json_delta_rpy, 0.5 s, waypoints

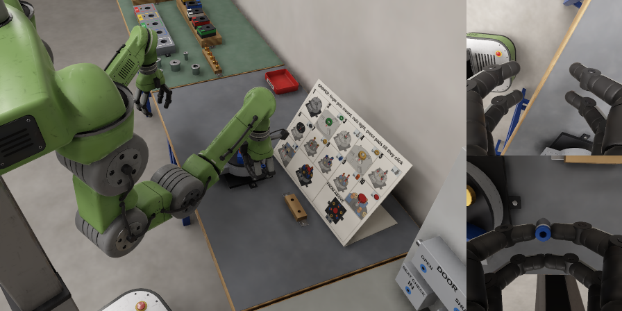R 517 -122 123, 0 0 -100, -30 -95 0, 10, tips 18 -13 130, 18 13 130, -18 6 130, -18 -6 130. L 459 335 124, 0 0 -100, 100 7 0, 52, tips 19 34 146, 18 -34 147, -18 -33 146, -18 34 147. Base. Camera -75 -721 1012, 46 55 -70, 76 -65 -1

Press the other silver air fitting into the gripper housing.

{"right": {"position": {"x": -39.0, "y": 111.7, "z": -4.3}, "rotation": {"roll": 0.1, "pitch": 0.0, "yaw": 21.2}, "grip": 0.00, "thumb": {"thumb_x": 0.0, "thumb_y": 5.6, "thumb_z": -2.7}, "index": {"index_x": 0.0, "index_y": -7.9, "index_z": -4.9}, "middle": {"middle_x": 0.0, "middle_y": -8.6, "middle_z": -4.8}, "ring": {"ring_x": 0.0, "ring_y": 8.6, "ring_z": -4.8}}, "left": {"position": {"x": 0.0, "y": -0.1, "z": 0.0}, "grip": 0.42, "index": {"index_x": 0.0, "index_y": -0.1, "index_z": -0.2}, "middle": {"middle_x": 0.0, "middle_y": 0.2, "middle_z": 0.0}, "ring": {"ring_x": 0.0, "ring_y": -0.2, "ring_z": -0.1}}, "base": {"forward": -0.1, "left": -0.1, "turn_left": 0.0}}
